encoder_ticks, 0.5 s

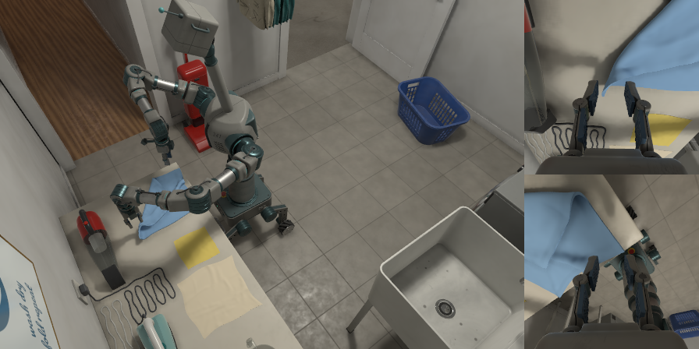R joints 130 33 -107 130 -71 75 -53, 357 -87 875, 0 0 -100, -58 -81 1, 37. L joints 116 26 -107 73 105 -84 -39, 626 155 857, 1 0 -100, -99 -11 -1, 38. Torso joints 204. Base. Camera 596 1156 2310, -32 -51 -80, -85 53 0
3527,2424,833,3529,1238,2902,1441,37,3365,2344,832,2883,3243,1097,1602,38,204,0,0,2048

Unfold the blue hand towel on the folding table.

3487,2415,826,3560,1184,2887,1249,38,3423,2412,816,3055,3259,1105,1936,38,204,0,0,2048
